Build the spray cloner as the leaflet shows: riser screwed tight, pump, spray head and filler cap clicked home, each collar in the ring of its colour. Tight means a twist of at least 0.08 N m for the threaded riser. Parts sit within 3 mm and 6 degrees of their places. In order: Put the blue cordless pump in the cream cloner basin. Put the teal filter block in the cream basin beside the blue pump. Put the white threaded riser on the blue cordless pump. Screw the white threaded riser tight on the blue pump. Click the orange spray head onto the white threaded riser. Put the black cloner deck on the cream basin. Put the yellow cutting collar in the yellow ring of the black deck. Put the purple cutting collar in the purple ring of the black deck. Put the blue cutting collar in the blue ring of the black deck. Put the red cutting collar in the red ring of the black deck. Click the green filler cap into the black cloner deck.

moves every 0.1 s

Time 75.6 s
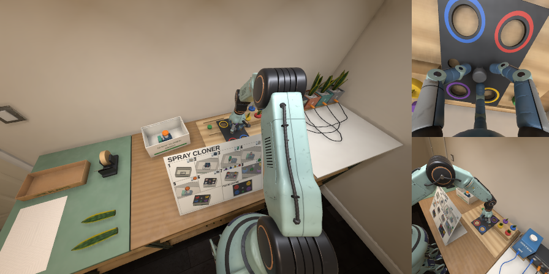C550 R547665405498600507400498498035t500475647i522513647m477513647e547550332 E482550

Rt500505500i496498500
Rt500505497i492495496m508496496
Rt500511494i484491490m514492491
Rt500513493i482490489m515491490
Rt500515492i480489487m518490489
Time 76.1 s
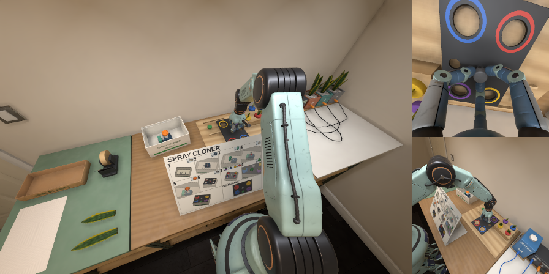C550 R547665405498600507400498498020t500482645i516509646m484509645e547550332 E482550

R501498500t500516492i479488487m520489488
R500491500t500516491i478487486m521489487
R500481500t500517491
R498467499500503500500i477486485m522488486
R494455498499508500500t500518490i476485483m523487484
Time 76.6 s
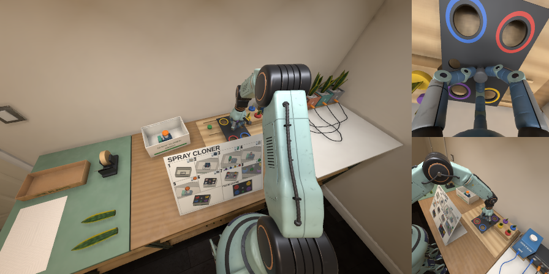C550 R547658405498600507400498500019t500483645i515509645m484509645e547546329 E482550

R479448497499513500500t500521488i473484480m526485481
R464450495499517500500t500522487i472483479m527485480
R448461493499521500500m527485481
R440476491499524500500
R435488490498526500500
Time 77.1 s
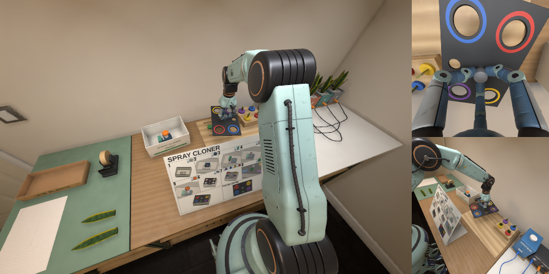C550 R526635401501600506406499533019t500483645i515509645m485509645e537536321 E482550

R432495490498527501500
R432498490499528501500
R433498490499528501500
R434498490499528501500
R433499490499528502500
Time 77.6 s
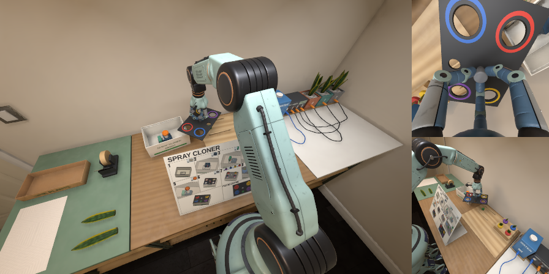C550 R489634396502600503435500576019t500483645i515509645m485509645e520541320 E482550

R435500491499526502500
R434501490499526501500
R435501490500524501500
R436502491500521502500
R444503491500516502500
